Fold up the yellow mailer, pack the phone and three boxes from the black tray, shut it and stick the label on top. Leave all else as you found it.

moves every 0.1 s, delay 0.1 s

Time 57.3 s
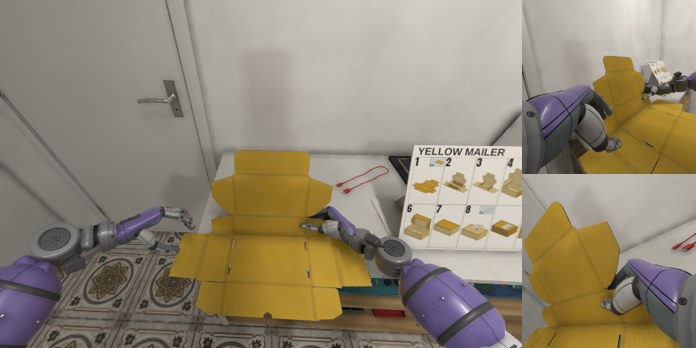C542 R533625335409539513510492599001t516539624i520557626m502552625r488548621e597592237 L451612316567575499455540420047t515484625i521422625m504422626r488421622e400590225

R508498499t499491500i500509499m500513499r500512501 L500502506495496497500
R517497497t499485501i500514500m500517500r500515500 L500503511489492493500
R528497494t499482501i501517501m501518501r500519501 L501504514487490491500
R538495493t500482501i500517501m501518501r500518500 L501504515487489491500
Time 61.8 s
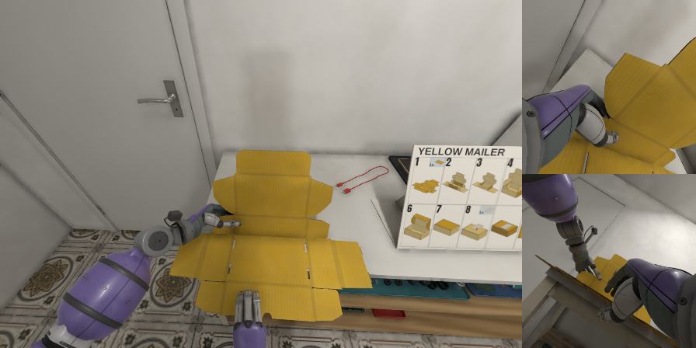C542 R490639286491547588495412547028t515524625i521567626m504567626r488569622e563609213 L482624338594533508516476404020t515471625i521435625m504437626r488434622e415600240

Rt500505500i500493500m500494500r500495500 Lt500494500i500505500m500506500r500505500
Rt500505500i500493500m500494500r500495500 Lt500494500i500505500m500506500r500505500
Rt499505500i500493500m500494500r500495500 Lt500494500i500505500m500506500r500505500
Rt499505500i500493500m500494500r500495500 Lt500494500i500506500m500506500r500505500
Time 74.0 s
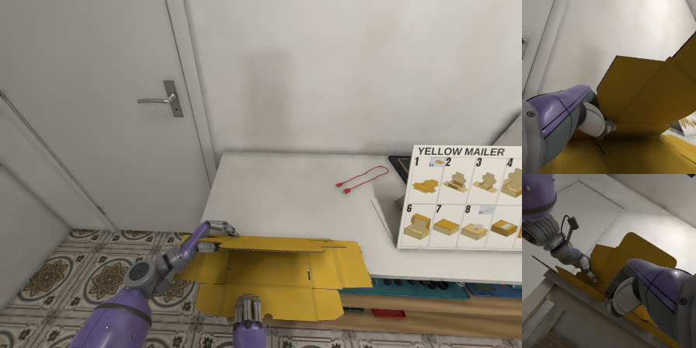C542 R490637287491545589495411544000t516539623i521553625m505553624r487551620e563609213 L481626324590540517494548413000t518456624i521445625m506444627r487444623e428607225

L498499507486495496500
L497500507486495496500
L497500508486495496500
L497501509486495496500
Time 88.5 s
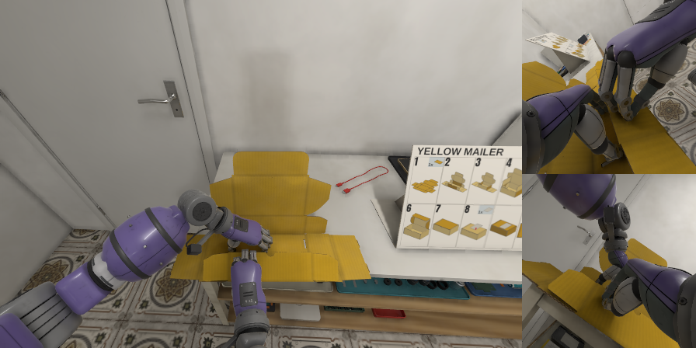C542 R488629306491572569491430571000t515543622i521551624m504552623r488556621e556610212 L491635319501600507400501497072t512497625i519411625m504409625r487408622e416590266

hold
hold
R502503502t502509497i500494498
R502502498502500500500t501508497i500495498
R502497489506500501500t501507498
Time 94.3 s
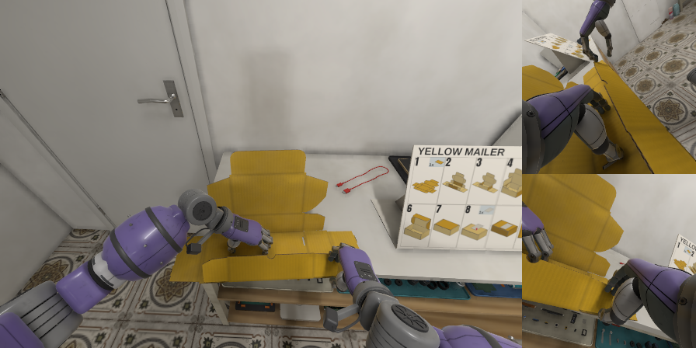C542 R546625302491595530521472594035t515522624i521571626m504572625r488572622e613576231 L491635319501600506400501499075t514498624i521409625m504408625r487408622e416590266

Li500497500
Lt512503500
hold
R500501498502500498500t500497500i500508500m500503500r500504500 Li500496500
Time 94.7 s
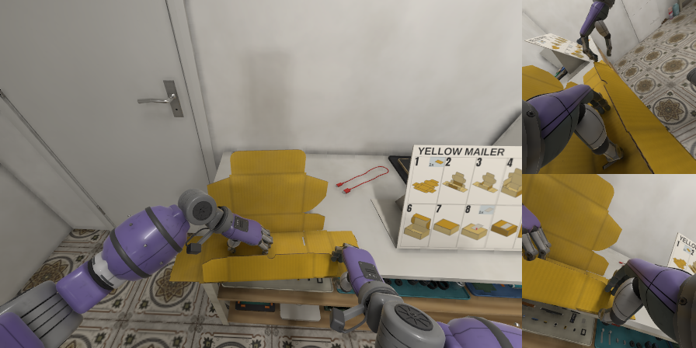C542 R547625302491595530521473594035t515522624i521571626m504572625r488572622e614574233 L491635319501600507400501499075t514498624i521409625m504408625r487408622e416590266

R501503488508498493500i500509500
R502504478515496488500i499509499 Lt513504500
R503503473519494488500
R505502472520491491500i500503500
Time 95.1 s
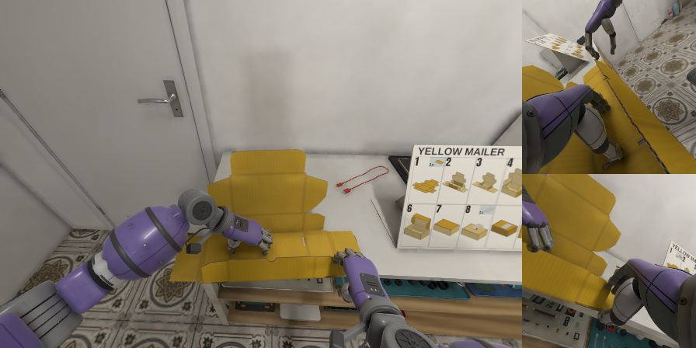C542 R548626296501590544513457589043t515519624i521579625m504575625r488576622e614575225 L491635319501600507400501499075t514498625i521408626m504408625r487408622e416590266

R507502475519487496500i500500501
R510503480516484499500i501497500
R513501489509480500500i500495500 Lt513505499
R515498497503477500500 Lt514505499i499495499
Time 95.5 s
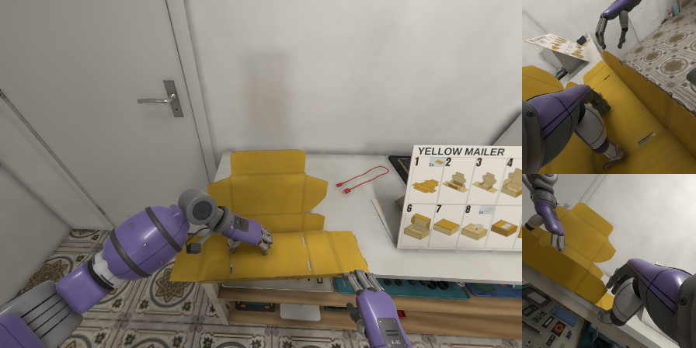C542 R552626287494576565493435576043t515519624i521578625m504575625r488576622e619565219 L491635319501600507400501499075t514498625i521409626m504408625r487408622e416590266

R517496503500475500500
R517496505499476500500i500499500
R517497506498477501500
R516497508497480503500 Li500498500
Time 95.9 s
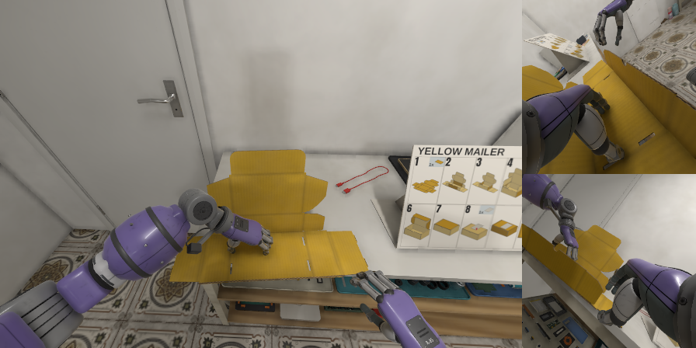C542 R558624288472575559467434568042t515519624i521576625m504575625r488576622e625549219 L491635319500600507400500499077t514499624i521406625m504408625r487408622e416590266

R514499512494486508500 Lm500500501
R510500516491494512500 Li500499500
R507500519488500516500 Lt514504500
R504501520486504519500 Li500499500
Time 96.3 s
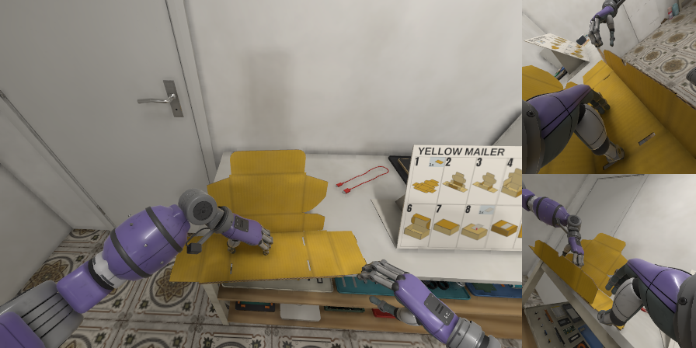C542 R563624293453576546464436568042t515519624i521576625m504575625r488576622e625548221 L492635319500600507400501499077t515499624i521406625m504408625r487408622e417590266

R502502520485506520500 Li500500501m500499501
R499504518485507520500 Lt515504499
R494506515486507520500 Li500501500
R489508512486506519500
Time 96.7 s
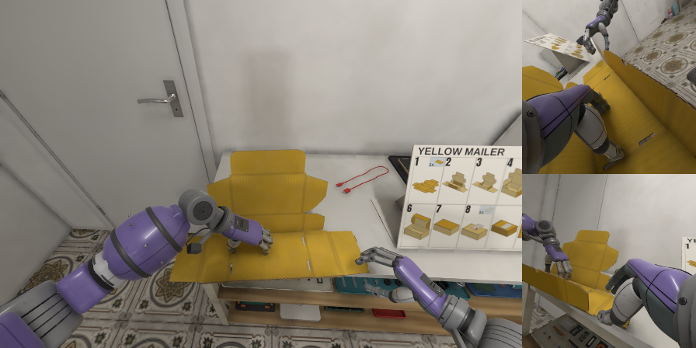C542 R562625300435568534488446584042t515519624i521576625m504575625r488576622e624554224 L492635319501600507400501499076t515499624i521406626m504408626r487408622e417590266

R484509508488505517500
R480510505490505513500e494515510
R476511502494503507500e493516508 Li500501500
R476510501498501503500 Li500502500m499498500
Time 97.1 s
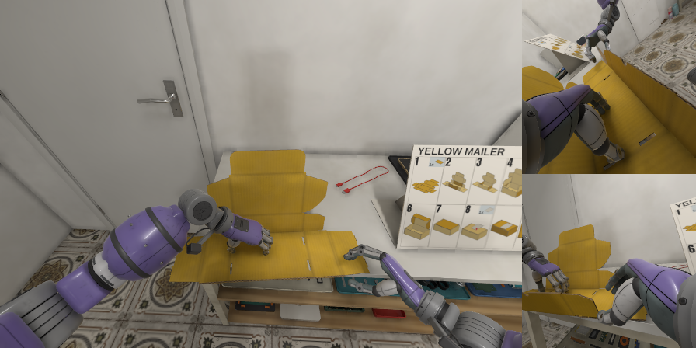C542 R554629303423557529505460592042t515519624i521576625m504575625r488576622e621561228 L492635319501600507400501499077t515499624i521406625m504409625r487408622e417590266

R485506499 Lt514503500
R495502500 Lm499497500
hold
Li501503501
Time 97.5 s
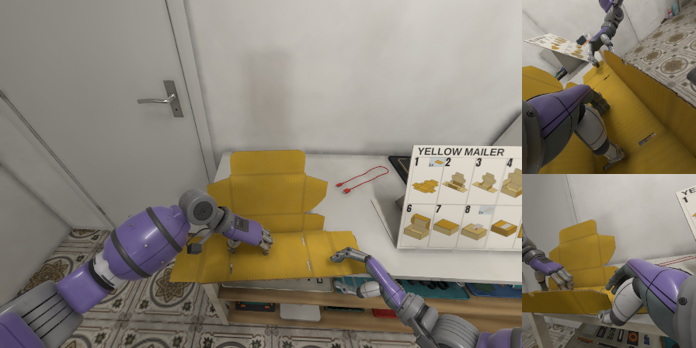C542 R549631303422556529506461592042t515519624i521576625m504575625r488576622e619564228 L492635319500600507400500499077t515499624i521406625m504408625r487408622e417590266

R500499502 Lm500498501
R500498508 Lt514503500i500504501m500498501
R499497513501500500500
R498497516 Lt514502500
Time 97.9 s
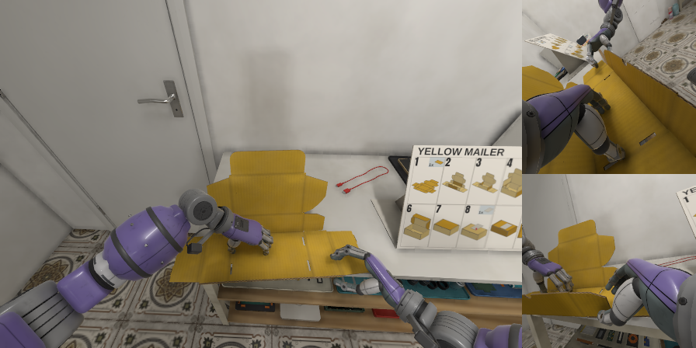C542 R549630306422556529506461592042t515519624i521576625m504575625r488576622e619564230 L492635319501600507400501499077t515499624i521407625m504407625r487408622e417590266

R496497517501500500500 Li500504500
R495498516
R495498515 Lt513502499m500499500
R496499509
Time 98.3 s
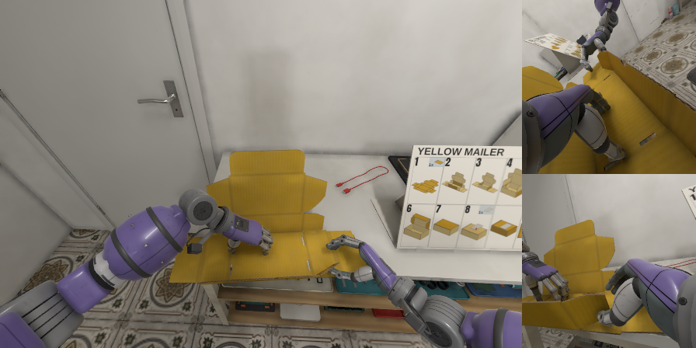C542 R547629312422555529506460591043t515517624i521576625m504575625r488576622e618566233 L492635319500600507400500499077t516500625i521407625m504407625r487408622e417590266

R498500504 Lt512501500i500504501
hold
Lt511501501m501499501
R497500502i500501500m500502500r500502500 Lt511500500
R488498509t500501500
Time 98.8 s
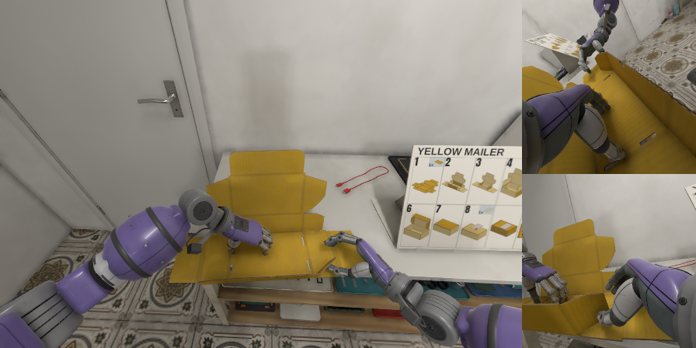C542 R547629313422555530506460591043t515517624i521576625m504575625r488576622e617567233 L492635319501600507400501499077t516499625i521408626m504407626r487408622e417590266

R478496515500499500500t500501501r500501500 Lt510500499
R472496512t501500501 Lt510500500
R471497507 Lt509500500
R472500500e490517499 Li499504500m500501500
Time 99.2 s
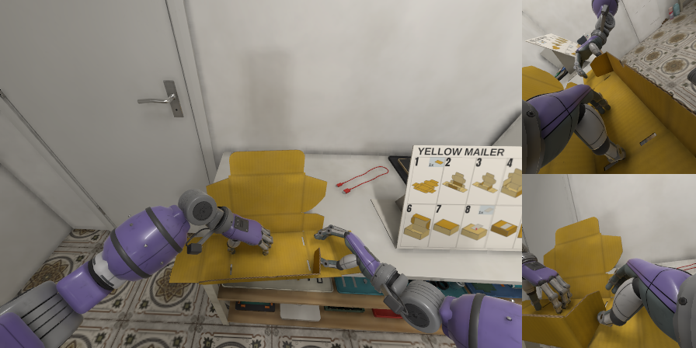C542 R538627318422555529505460591045t514517625i521576625m504577625r488577622e614573235 L492635319501600507400501499078t516500624i521408626m504407626r487408622e416590266

R473502495t502501500e490516496 Lt509499500
R479502493e492514494
R487502494e495509495 Lt509499501
R499501498 Lt508498501m501501500
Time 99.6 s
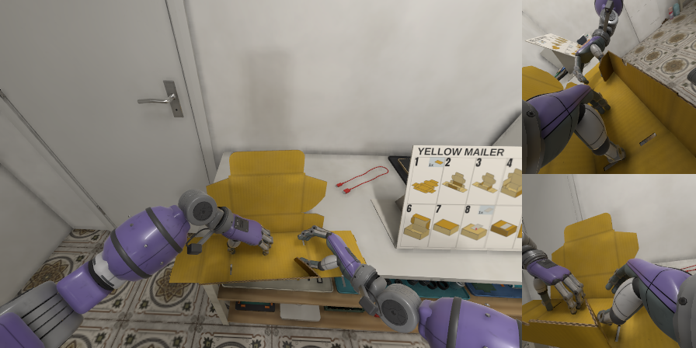C542 R528627316422555529505460591043t515518625i521576625m504577625r488577622e610579234 L492635319501600507400501499078t516500624i521408625m504407625r487408622e417590266

R511498503t501499499 Li500505500
R525497506t501498499
R535497507499500499500
R539496508497499497500t500498500 Lt508498500i500505501
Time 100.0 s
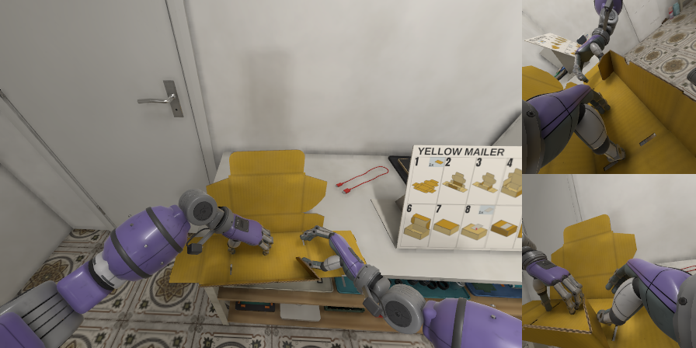C542 R535627317422555529505460591044t516518624i521576625m504577625r488577622e614572235 L492635319500600507400500498077t515500624i521408625m504407625r487408622e417590266

R539495510494497496500t499500500 Lt507497500
R531495513490496494500
R523496515488495493500 Lt507497501
R519497516488495492500 Lm500502500
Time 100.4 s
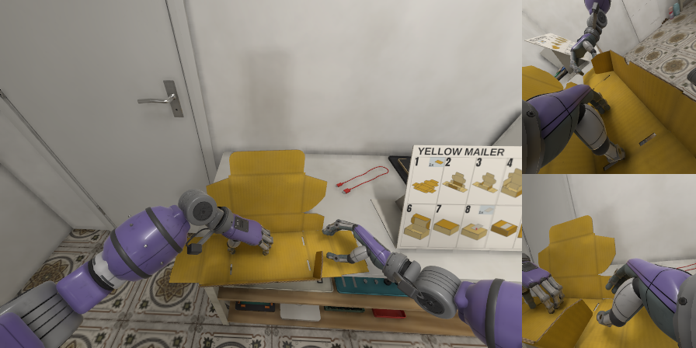C542 R549625321425564519498469595045t515517624i521576625m504577625r488577622e619559241 L492635319501600507400501498077t515499624i521407625m504407625r487408622e416590266

R517498517488496492500e500471528
R513500520488495492500e495470534 Lt507497501
R511503522487495491500e489468541
R510504524487495491500e483468545 Lt507496501
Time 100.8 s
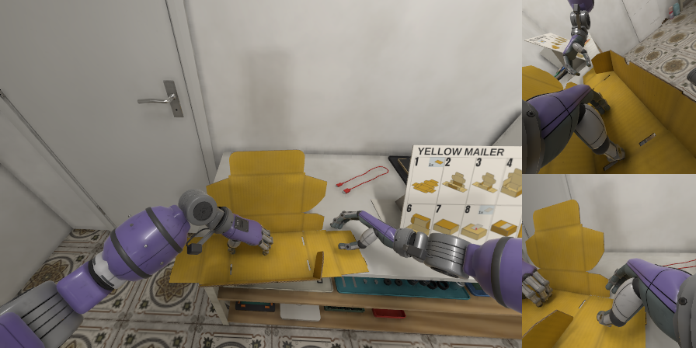C542 R556625328432574502488487598045t515517624i521576625m504577625r488577622e617546255 L492635319500600507400501498076t515499625i520408625m504408625r487408622e416590266

R503507526486495491500e474473549 Lt507496500i501505501
R494511526487495490500e467481549 Lm500500501
R481511517492497493500e473492534
R473510504e485502516 Lt506496501
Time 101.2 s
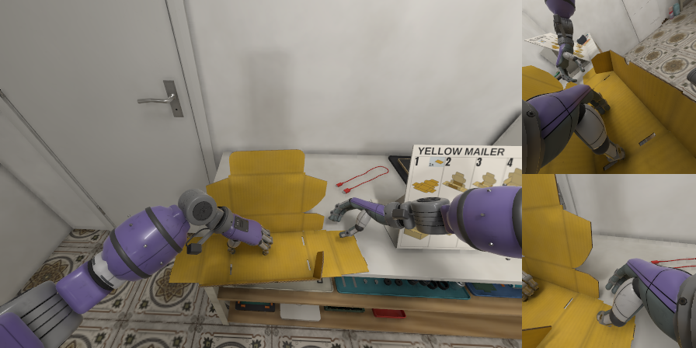C542 R557629337443581483481507598045t515517624i521576625m504577625r488577622e606538273 L492635319501600506400501498076t515499624i521407625m504408625r487408622e416590266

R480506499e494504506 Lt506496501i501506501
R493503499e499502501
R498501500e500501500 Lm499499500
hold
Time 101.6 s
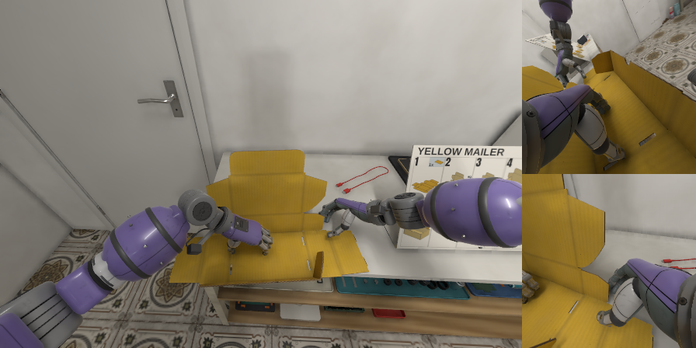C542 R550631337444581482481508598045t515517624i521576625m504577625r488577622e604539275 L492635319501600507400501498076t515499624i521408626m504409626r487408622e416590266

Li501506500
R497501500499500500500
R495502498
R495500490 Lt506495500m500499500
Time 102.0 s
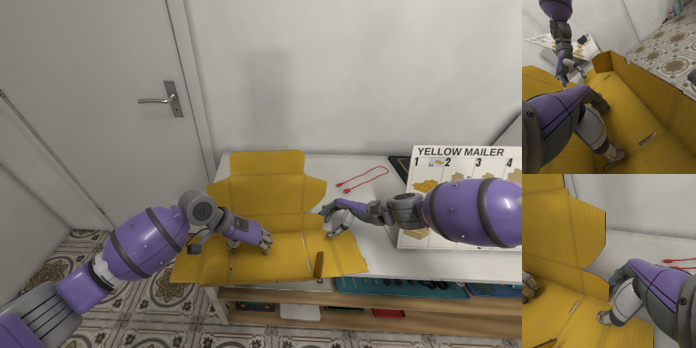C542 R549631337444581482481509598045t515517624i521576625m504577625r488577622e604539275 L492635319501600506400501498076t515499624i521408625m504408625r487408622e416590266

R496498480
R495496474501499500500 Lt505495501
R491497473503499500500
R485498476505500500500 Li501507501
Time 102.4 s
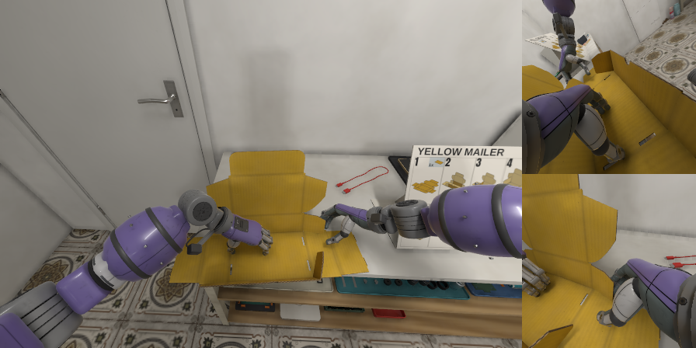C542 R547630328444581482481508598045t515517624i521578625m504577625r488577622e610539269 L492636319501600506400501498077t515499624i521407625m504408625r487408622e416590266

R480500480506500501500
R475501486507499501500i501498500
R474502492508499501500
R474502499508500501500i501498500
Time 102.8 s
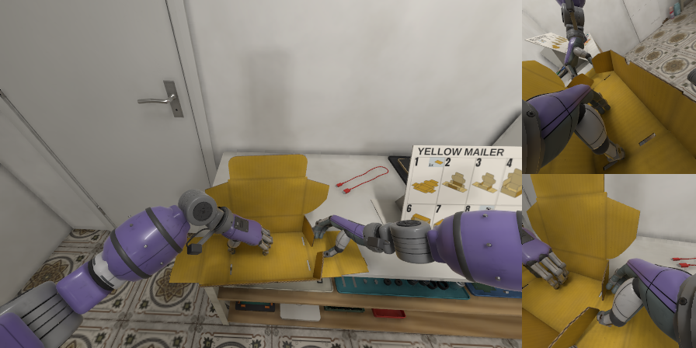C542 R538630321444582490480498598045t515517624i521577625m504577625r488577622e613547262 L492635319500600506400501498076t515499625i521408625m504408625r487408622e416590266

R477503503506501501500
R481503504504500501500 Lt505494501
R488502503503500500500
R500500502501500500500t500500501 Li501507501
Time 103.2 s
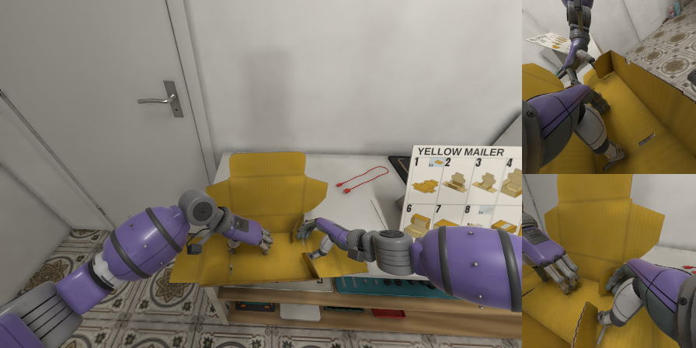C542 R529631322443582497480490598044t515517624i521575625m504577625r488577622e611555261 L492635319500600506400501498076t515499625i521407625m504408625r487408622e416590266

R511499501498500500500i500501500
R522496502495500500500 Lt505494500m501499501
R529495502493500500500i500502500
R532495505491500499500
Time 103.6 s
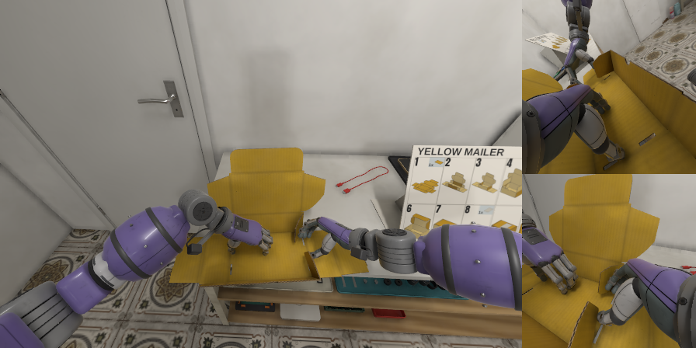C542 R535630322443582494480494598044t515517625i521575625m504577625r488577622e613548261 L492635319501600506400501498077t515499624i521407626m504407625r487408622e416590266

R532495507491500499500 Li501508500
R520496506
R507499503498500500500 Lm500501500
Lm500501500
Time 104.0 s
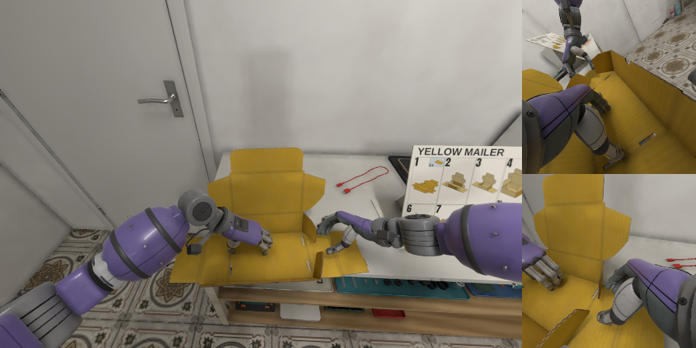C542 R546628323444582487481503598045t515517625i521577625m504577625r488577622e613539264 L492636319501600507400501498076t515499624i522409625m504407626r487408622e416590266

Li500506501
hold
R500501501501500498500 Lt505493501i500505501
R500502501509504491500
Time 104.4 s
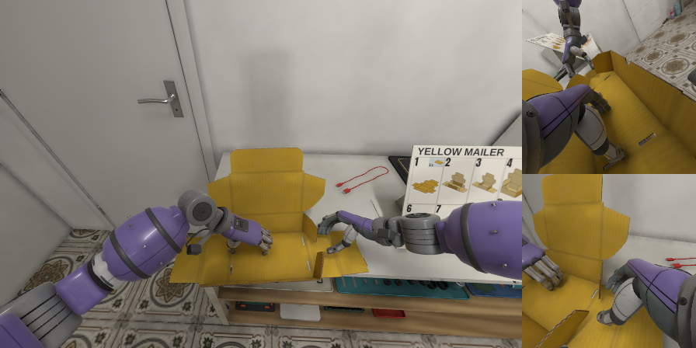C542 R546628324444582486481503598045t515517625i521577625m504577625r488577622e613539264 L492635319501600506400501498076t515499624i521409625m504408625r487408622e416590266

R500503502517508484500e510521480
R501504503521510481500
R500503505523511480500e500527490 Li500504501
R500504504523511480500e494525499
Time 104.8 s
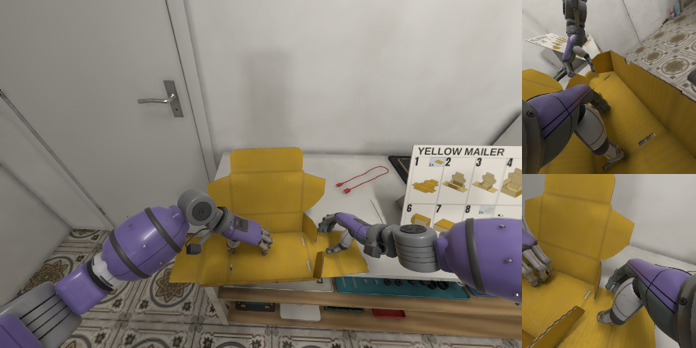C542 R547629325464592513490482598045t515517625i521577625m504577625r488577622e615548258 L491635319501600506400501498075t515499624i521409626m504408625r487408622e416590266

R499505503521509483500
R499507502513506489500 Lt505494501i500504500
R499508501506503495500
R500509502
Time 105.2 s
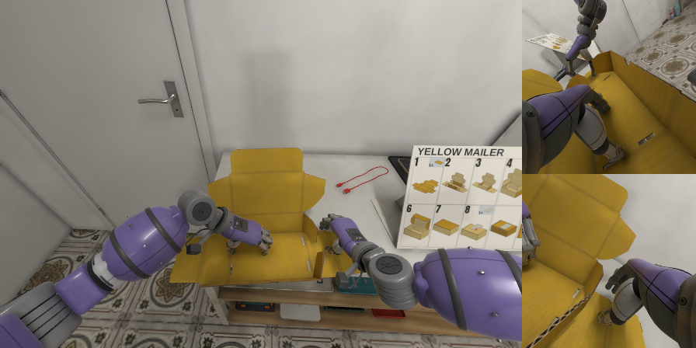C542 R548631327487591539495460591045t515517625i521577625m504577625r488577622e612557259 L491636319501600506400501498075t514498624i521409626m504408625r487408622e416590266

R500510501 L498513497499500501500t506494501m500499500
R501509498500501500500 L498512497499501501500i501503500
R502508496500503500500t500498500 L498512497499503501500
R501507493499505500500t500495500 L497512497498504501500
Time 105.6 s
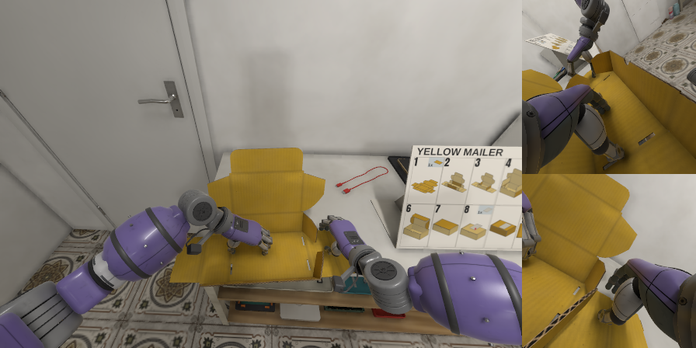C542 R548633327487591540496459591041t515521624i521577625m504577625r488577622e612558259 L491636319501600507400501499075t515498624i520409625m504408625r487408622e417590267

R501506490499505500500t500493500 L497512496498505500500i501503501
R500505489500505500500t499490501 L497512496499505500500
R500504489500504499500t499488501 L497512496499505500500t502495501
R499504492499503499500t498486501 L497512496498504500500t501496501i502503501
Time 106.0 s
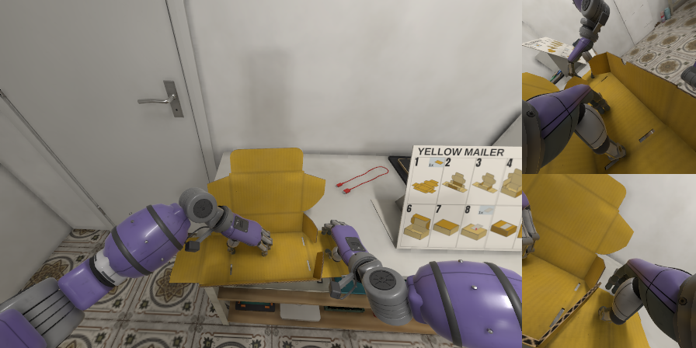C542 R549633323491591541503459591038t516524623i521577625m504577625r488577622e611560258 L491635319501600507400500506074t518497625i520408625m504407625r487408622e417590268

R500504495499502500500t498485501 L498512496498503500500
Rt498485501 L498512497499502500500t500497501
R500505497t498484501 Lt499498500i503503500
Rt498484501e499500503 Lt498498500
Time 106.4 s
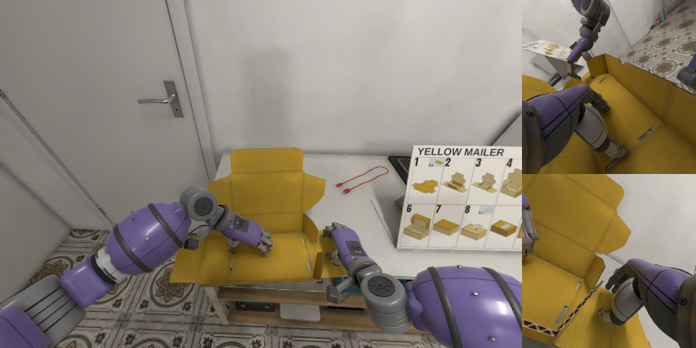C542 R549633322492591542506459591040t516522623i521577625m504577625r488577622e611560257 L491635319501600506400500508074t518497625i520408626m504407625r487408622e417589268

Rt498483501
Rt497482501 Lt497498500i503502500
R500504500499499499500t497481501 Lt497499500
R502497508500497497500t497481501 L497511497t496499500
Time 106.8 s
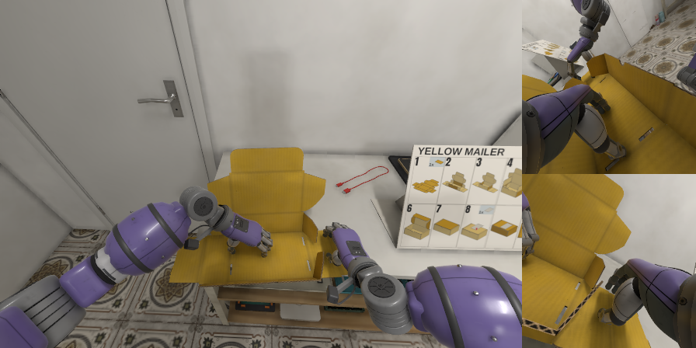C542 R548632322492591542506459591041t516520624i521577625m504577625r488577622e611559258 L491635319501600506400500508074t518497625i521409625m504407625r487408622e417589268

R505490518501495495500 L497509498t496499500m500501500
R509491531501496496500t497487500 L497508499t495500500
R512495541t500503500e496489512 L497506499
R513498544t501512500e493491515 L497504500i502501501
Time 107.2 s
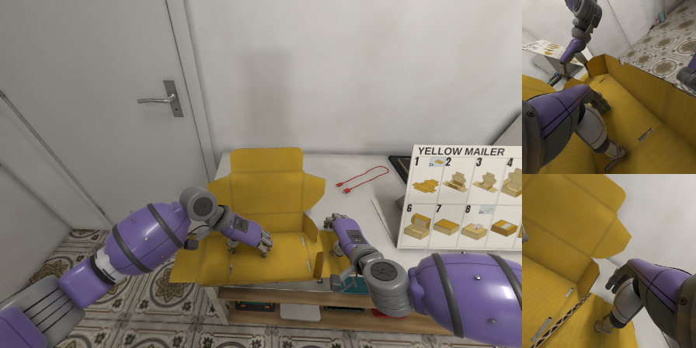C542 R551629331494590542499458591060t513502625i521577625m504577625r488577622e611555261 L491635318500600506400500508074t517497625i522409625m504408625r487408622e417589268

R512499542t502513499e492494515 L497503500t495501499i501501501
R508505530t501509499 L498503500t495502499
R504511517 Lt496503499
R502513504 Lt501502500i499502500
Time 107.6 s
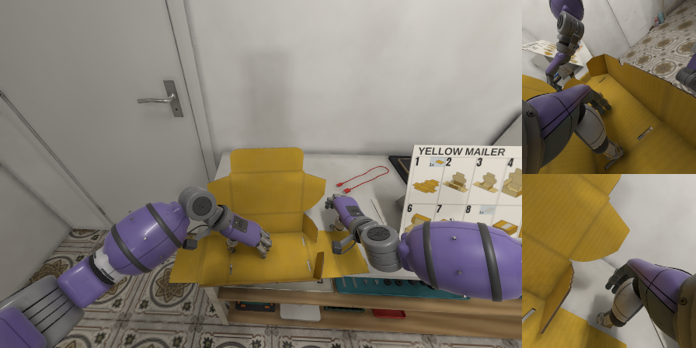C542 R556630346494591542499458591046t515516624i521577625m504577625r488577622e608555266 L491635318501600505400501509074t512497624i523408626m504408625r487408622e417589267

R501511497500500500500 Lt503501500
R501507492 Li499502500
R501505489t500499501 Lt503500500i499502500
R501504488 Li499502500
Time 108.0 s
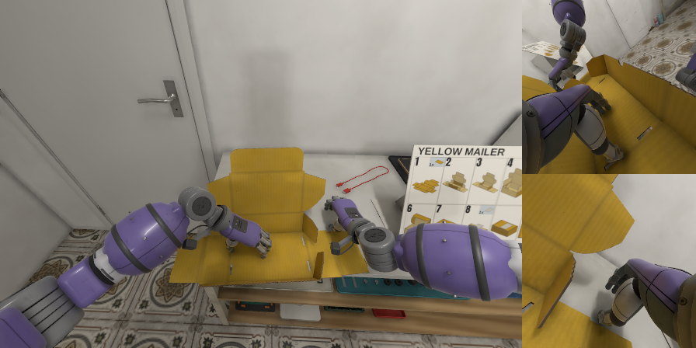C542 R556633345494590542499458591041t515521623i521577625m504577625r488577622e608557265 L491635318501600505400501509076t513499624i522408626m504408625r487408622e417589268

R501503487t499494501 Lt503500500i498502500
R501503487t499492501 Lm500499500
R500503487t499491501
R501504489t500490501
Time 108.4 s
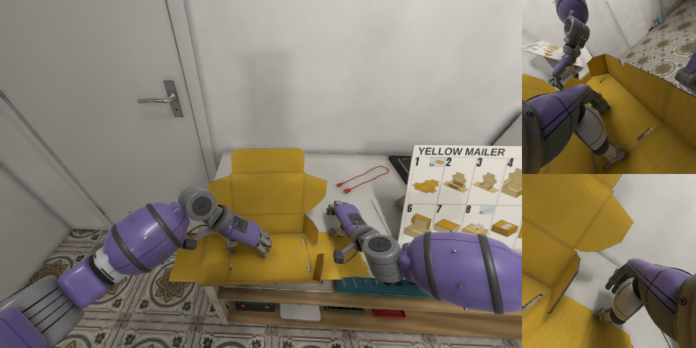C542 R556633340494590543499457590040t515522624i521577625m504577625r488577622e610557262 L491635318501600505400501510076t515499624i521409625m504408625r487408622e417589268

R501504491t500489501
Rt500488501 Lt501499501i499500500
Rt500487501
Rt500486501
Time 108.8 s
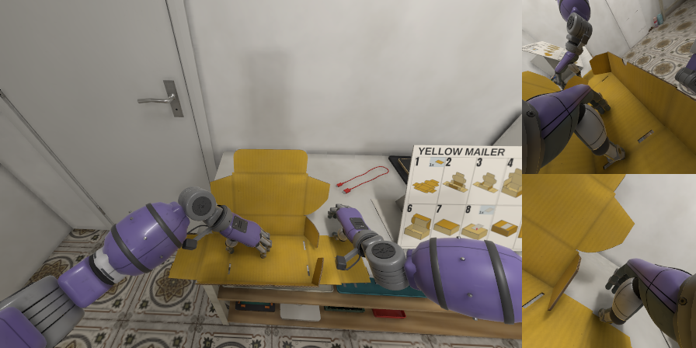C542 R557633338494590543499457590040t515522624i521577625m504577625r488577622e611557261 L491635318501600505400501510076t516499624i521409625m504408625r487408622e417589268

hold
R499502497t499483500i500502500m500502500r500502500e499498502 Lt500499500i500499500
R499492498t500476499i500507500m500507500r500508500e502492501
R499482495501499500500t500470498i500511500m500511500r500512500e506489496
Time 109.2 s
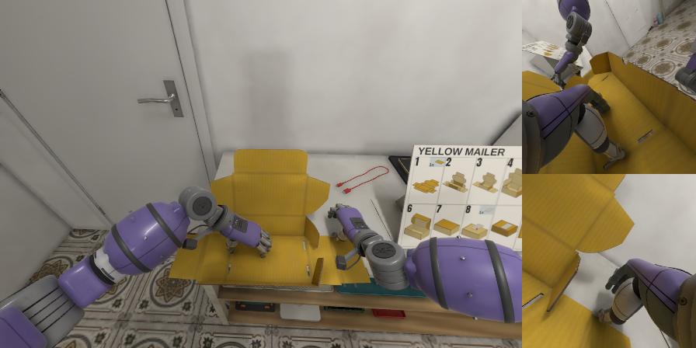C542 R557632338494590542499458591047t515516624i521578625m504578625r488578622e611555261 L491635318501600506400500510076t516499625i520408625m504407625r487408622e417589268

R500482479506499500500t500477497 Lm500501500
R501488460511498500500t500498500 Lt500498500i501500501
R501494449514497500500t500511501m500502500 L499504500
R500495447516497500500t500514502e511509469 L500506500
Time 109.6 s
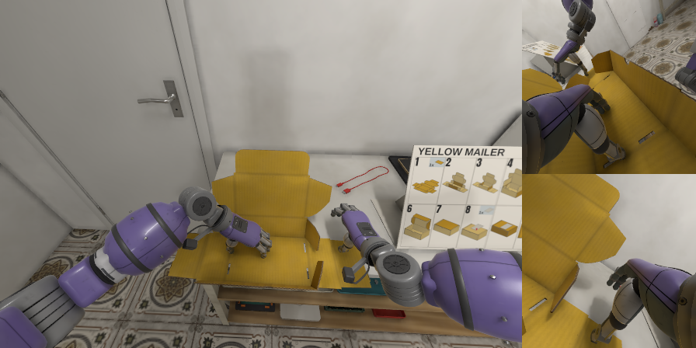C542 R557626327493585552496448585080t515493623i522588625m504588625r488589622e617556250 L491635318501600506400500509076t516499625i521408626m504408625r487408622e417589268

R500498447517497501500e506510475 L500508499t499499500
R498504447518496501500e501515479 L500510499
R493515451521495502500e492528489 L499511499t499498500i500499499
R488526455523494503500e482541498 L499513499
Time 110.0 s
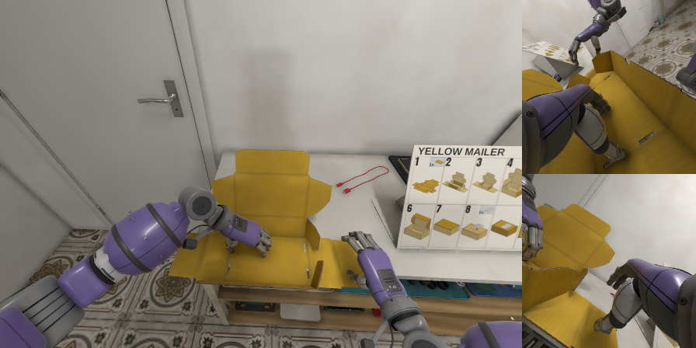C542 R556625305490569571493428569069t515504624i522588625m504589625r488589622e617563242 L491635319502600506400501509076t516500624i521409626m504408625r487408622e417589268

R484531455524492504500 Lt499497500i500498499
R482531457523492504500e469551490
R485533469519494503500e467549483 Lt498496500m500499500
R489537482515496502500e464544486 Lt498495500i500497500
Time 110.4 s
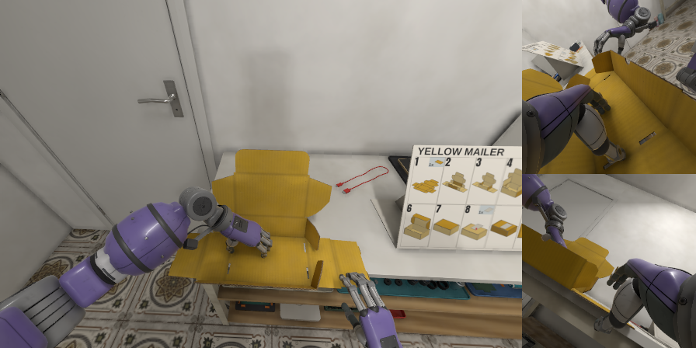C542 R549637287478541589491409540069t515505625i522588625m504589625r488589622e605584238 L491636319501600506400501509077t516500624i521409625m504408625r487408622e417589268

R492539498510497502500
R493537510507498502500
R496528518505499501500 Lt498495501
R498520522502500500500
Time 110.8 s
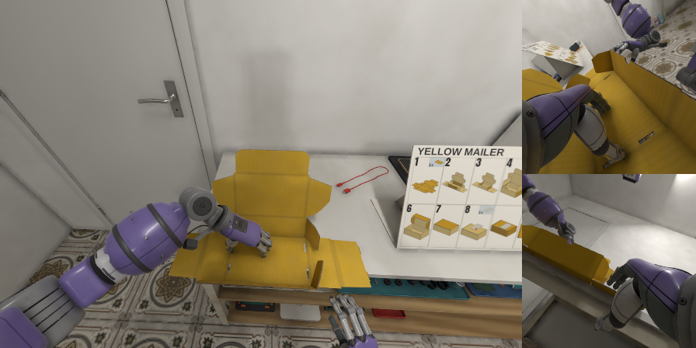C542 R546652287473525593493403524069t515505625i521588625m504589625r488589622e588598237 L491635319501600506400501509077t516500624i521408625m504407625r487408622e417589268

R499510526500501500500
R499502526
R500497520500501500500 Lt497494501m500501501
R500494512502500500500
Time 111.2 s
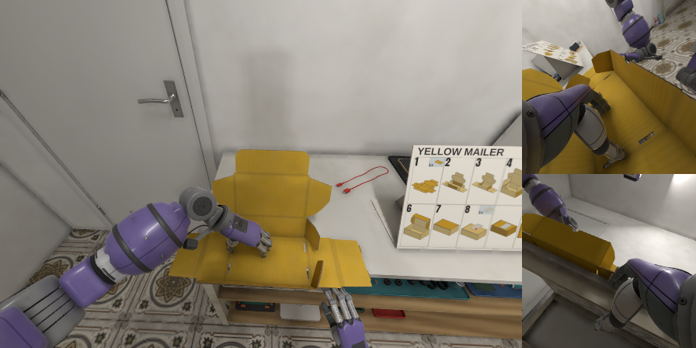C542 R545655297473523593494403523069t515505625i521588625m504588625r488589622e584600241 L491635319501600506400501509077t516499624i521408625m504407625r487408622e417589268

R499488506503499501500 Li500497501
R498482504503499501500
R497479504502498500500
R496478504500497500500m500502500 Lt497494500
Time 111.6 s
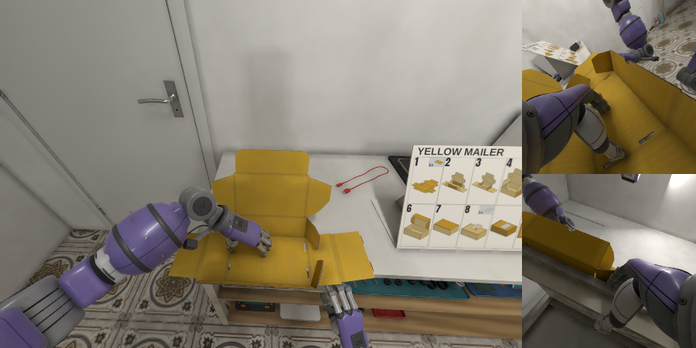C542 R544649299472519594495402518068t515505625i521588625m504587625r488589622e588596242 L491635319502600506400501509076t516499625i521409626m504408626r487408622e417589268

R493477503498496500500
R490477502496496499500i500504500 Li500496499
R487480502494496498500i500505500e520481508
R487484501493497497500i500505500 Lm501501500
